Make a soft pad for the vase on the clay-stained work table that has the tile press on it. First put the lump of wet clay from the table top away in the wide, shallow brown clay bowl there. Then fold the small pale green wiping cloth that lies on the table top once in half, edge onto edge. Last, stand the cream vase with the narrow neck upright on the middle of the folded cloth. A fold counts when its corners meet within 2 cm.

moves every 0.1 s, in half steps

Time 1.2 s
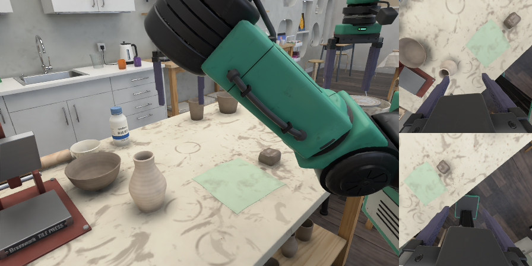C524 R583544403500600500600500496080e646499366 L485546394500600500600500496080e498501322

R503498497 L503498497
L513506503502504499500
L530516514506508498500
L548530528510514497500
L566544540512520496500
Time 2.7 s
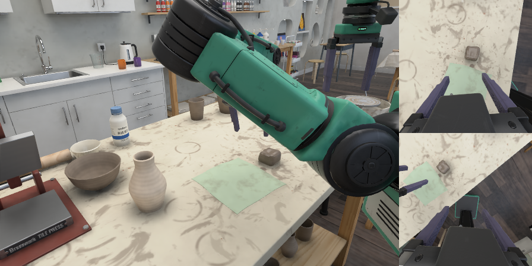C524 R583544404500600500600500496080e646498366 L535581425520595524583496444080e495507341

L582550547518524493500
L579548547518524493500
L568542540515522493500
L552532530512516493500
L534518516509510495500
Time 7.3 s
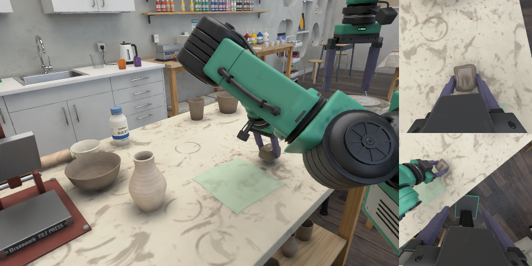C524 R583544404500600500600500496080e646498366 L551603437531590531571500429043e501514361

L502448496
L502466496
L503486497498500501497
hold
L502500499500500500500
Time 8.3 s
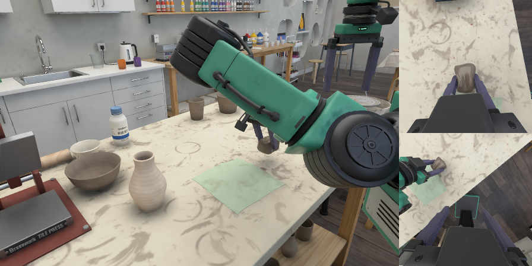C524 R584544404500600500600500496080e646498366 L548596436531590531571500429037e499513357

L429462485
L410456481
L400456478500500500497e462532443
L398464479500498500496
L407476480500484503500
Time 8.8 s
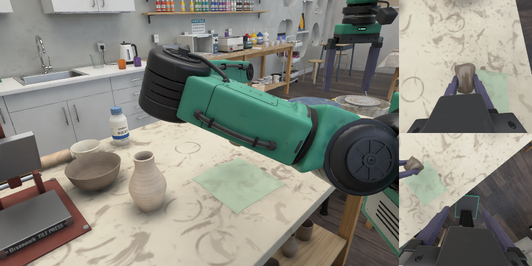C524 R583544403500600500600500496080e646499366 L523587432531589532572500430034e488522342

L411488482500470503500
L409494483498464501500e482540458
L406498483498464501500e493506462
L398498479500464503500e504468466
L389498477500462503497e508460468
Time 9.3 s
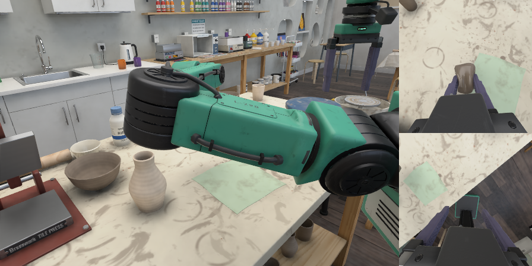C524 R583544404500600500600500496080e646498366 L497586429519590540590500457033e484527331

L385496475498462501496e508468475
L384496478498462501509e507476484
L384498478500460503497
L384498478500460503500
L387496478501462502500
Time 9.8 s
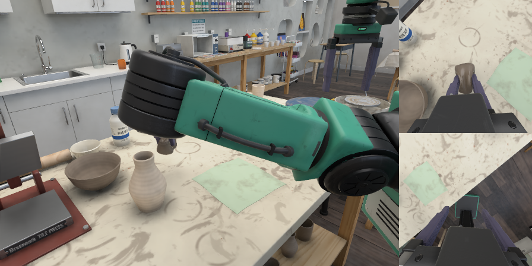C524 R583544403500600500600500496080e647498366 L466586423504590544600500491028e486521326

L387496478501462502500
L387494478501460502500
L387496475498460501500
L386496477498462501500e494530528
L388496480500462503500e493538536
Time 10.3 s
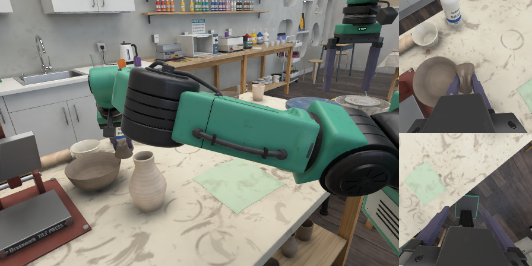C524 R583544403500600500600500496080e647498366 L435586418489590542596500526028e484526330

L404500480500464503500e495540538
L425506481501466502500e498530532
L445518483501474502497
L459538487501486502496
L475556492501496502509
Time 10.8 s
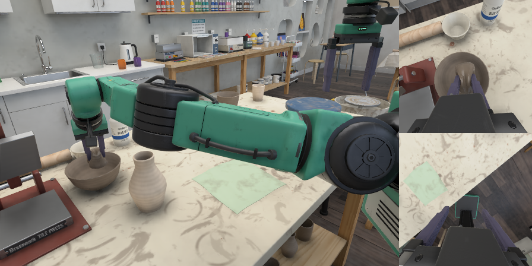C524 R583544403500600500600500496080e647498366 L417593415480590539588500547025e484533339

L490566498501500502497
L499564498
L505554496
L505536496500500500539
L505516493
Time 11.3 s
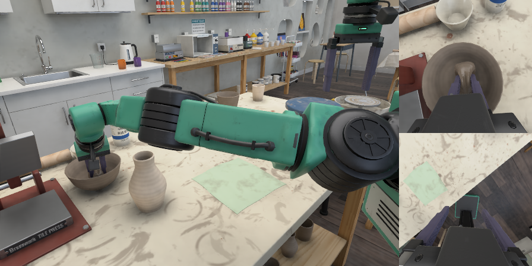C524 R584544403500600500600500496080e647498366 L416606415479590539588500547028e485536344

hold
L503502497
hold
hold
hold
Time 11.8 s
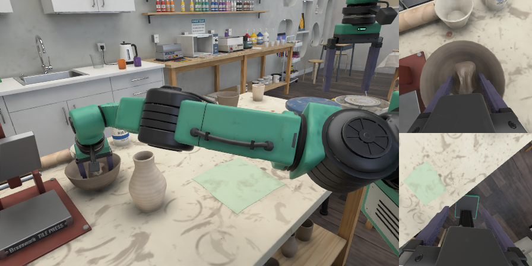C524 R583544403500600500600500496080e647498366 L416608415480590539588500547062e485537345

hold
hold
hold
hold
L503472497e503488500
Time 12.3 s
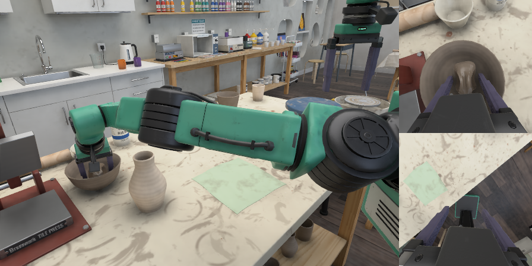C524 R583544404500600500600500496080e647498366 L416607415480590539588500547062e485537345

L505442496e501478492
L507414497
L512400496
L533410494494500499500e502458477
L556432490491498495500e506452472
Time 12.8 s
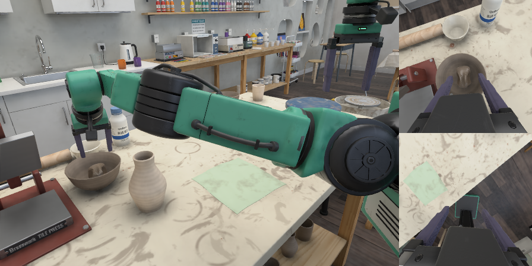C524 R583544403500600500600500496080e647499366 L420586415480591537588500547062e485529340

R499508498501496502496 L578450488487496493500
R492522499504488502500 L600470486484496490500
R486538501504480502487 L614484482481496487500
R477552503505472503500 L619490481479494486500e521450488
R471562503508466504492 L619492478479494486500e523452494
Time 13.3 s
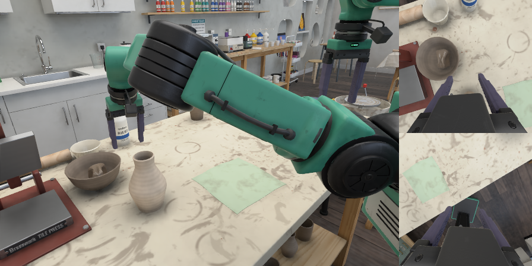C524 R579554404498600503599501514059e647501369 L447579411487597522586500551062e489515332

R470564504508464504500 L619496475479496486500e521462494
R470564504508464504491 L618500468480496485497e518470493
R471566503508464504500 L616504462479496484496e516474495
R471566503508464504492 L613510455479496484500e516476495
R470564504508464504500 L611514449477494485497
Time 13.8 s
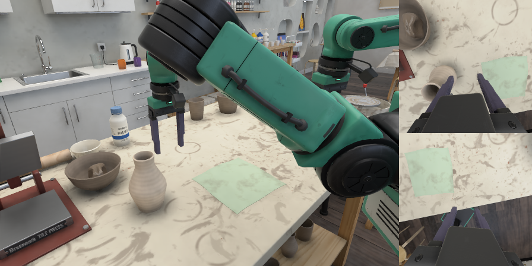C524 R570572406494599508589501546042e644508374 L477581402498600504583499555055e495505329

R471560503509464505492 L608520443477494485500
R474554503509464505500 L605524438477496485497
R473550501507466505494e486522511 L600528437477496485500
R471548503505472503500 L598534436476494483497
R463558505505480503500 L593542440481496487500
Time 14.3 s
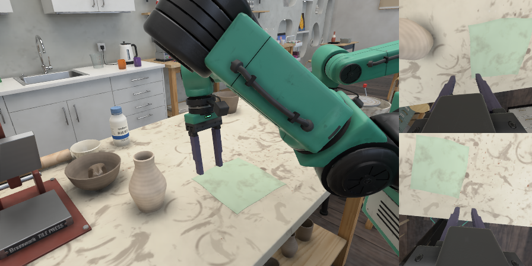C524 R562587407488599511571500570028e640515378 L503589386511598484580501559049e497502326

R449572508 L585554446491498492497
R450568505 L568554457
R461550503 L547544469499500498497
R476528502 L530530480
R490514500 L520516489500500497497
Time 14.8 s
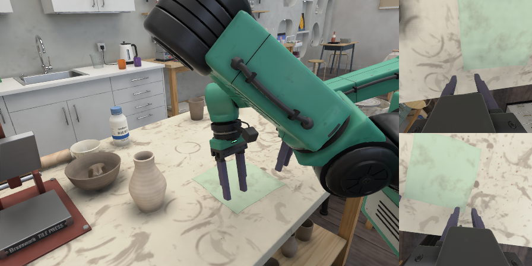C524 R551601409488599512570500572028e629524380 L516600378513597482580501560040e497502327

R497504500 L511506494
L505500496500500500497
hold
L502498499500500500497
R502498499
